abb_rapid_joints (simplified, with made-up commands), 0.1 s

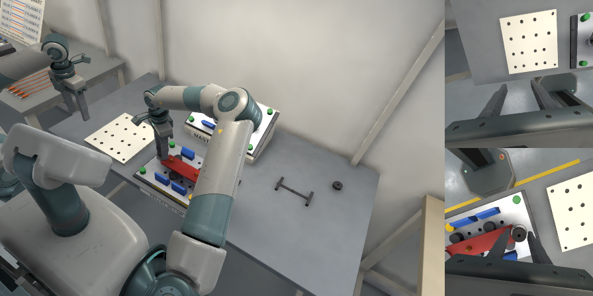R joints 118 -10 -112 88 -59 67 113, 499 179 84, 0 0 -100, 46 89 0, 49. L joints 104 84 -76 121 106 -113 40, 399 493 185, 0 0 -100, 0 -100 0, 66. Torso joints 623. Base. Camera -45 -347 867, 64 31 -71, 52 -85 9
T_ROB_R: MoveAbsJ [117.7,-9.6,-112.1,88.2,-59.2,66.6,113.4], v10, fine, tool0;
T_ROB_R: g_MoveTo 48.6;
T_ROB_L: MoveAbsJ [103.9,84.1,-75.5,120.7,106.4,-113.3,40.4], v10, fine, tool0;
T_ROB_L: g_MoveTo 65.8;
Set_torso [623.2];
Set_base [0.0,0.0,0.0];

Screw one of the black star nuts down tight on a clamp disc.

T_ROB_R: MoveAbsJ [113.8,-8.2,-107.5,88.4,-64.8,71.0,81.2], v200, fine, tool0;
